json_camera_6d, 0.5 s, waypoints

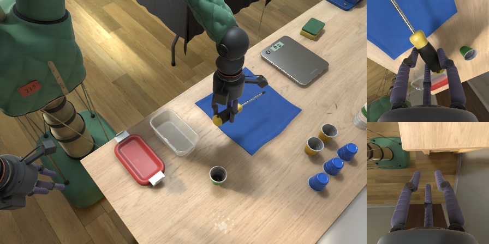R -317 149 680, 24 32 92, 92 21 -32, 36. L 126 -28 848, 5 64 77, 56 62 -55, 44. Camera 1690, 1 -54 -84
{"right": {"position": [-0.317, 0.149, 0.680], "rotation": [0.294, -0.925, 0.242, 0.924, 0.210, -0.320], "gripper": 0.036}, "left": {"position": [0.126, -0.028, 0.848], "rotation": [0.826, -0.459, 0.328, 0.562, 0.619, -0.548], "gripper": 0.044}}

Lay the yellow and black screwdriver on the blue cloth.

{"right": {"position": [-0.316, 0.148, 0.681], "rotation": [0.294, -0.925, 0.241, 0.924, 0.210, -0.320], "gripper": 0.036}, "left": {"position": [0.175, -0.047, 0.935], "rotation": [0.825, -0.462, 0.325, 0.562, 0.620, -0.548], "gripper": 0.029}}
